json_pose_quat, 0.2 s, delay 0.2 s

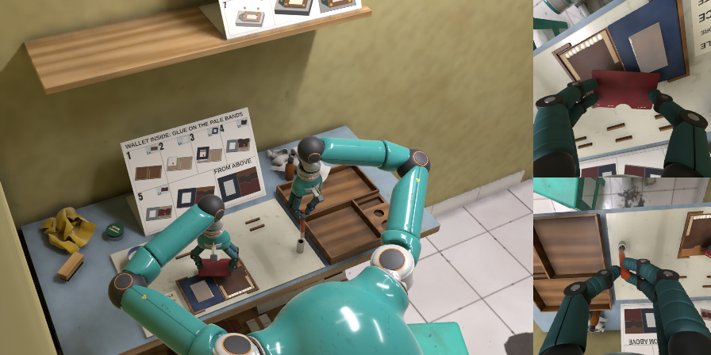R 429 -221 180, 0 0 -100, 13 99 0, 2, tips 0 -10 145, 12 9 146, -12 10 146. L 481 44 68, -1 -5 -100, 56 83 -4, 71, tips 0 46 146, 12 -42 147, -12 -42 147. Base. Camera -545 652 1524, 58 -44 -68, -57 -82 4
{"right": {"position": [0.429, -0.221, 0.180], "rotation": [0.001, -0.065, -0.998, 0.001], "gripper": 0.002, "thumb": [0.000, -0.010, 0.145], "index": [0.012, 0.009, 0.146], "middle": [-0.012, 0.010, 0.146]}, "left": {"position": [0.481, 0.044, 0.068], "rotation": [0.003, 0.293, 0.956, -0.023], "gripper": 0.071, "thumb": [0.000, 0.046, 0.146], "index": [0.012, -0.042, 0.147], "middle": [-0.012, -0.042, 0.147]}, "base": [0.000, 0.000, 0.000]}

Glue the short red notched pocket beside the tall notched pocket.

{"right": {"position": [0.429, -0.222, 0.181], "gripper": 0.000, "thumb": [0.000, -0.008, 0.144], "index": [0.012, 0.008, 0.146], "middle": [-0.012, 0.007, 0.145]}, "left": {"position": [0.426, 0.015, 0.049], "rotation": [0.002, 0.102, 0.995, -0.007], "gripper": 0.056, "thumb": [0.000, 0.040, 0.146], "index": [0.012, -0.036, 0.147], "middle": [-0.012, -0.037, 0.146]}}
